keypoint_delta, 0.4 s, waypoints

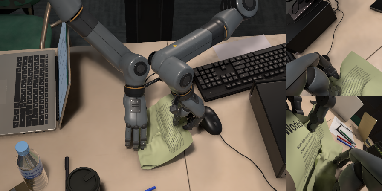R -16 1187 727, -7 100 -2, 4 -2 -100, 92, tips 16 -9 123, 28 100 125, 6 100 125, -17 94 121. L 117 1127 719, -37 93 -1, -93 -37 -2, 16, tips 17 -31 124, 25 -63 125, 6 -63 124, -14 -63 121. Camera 1202, 0 81 59, 100 0 0

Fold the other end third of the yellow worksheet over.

R499505501500501495500501504t501502500i500499500m500501500r500503500 L499502498496498500504502501t500500500i500500500m500500500r500500500
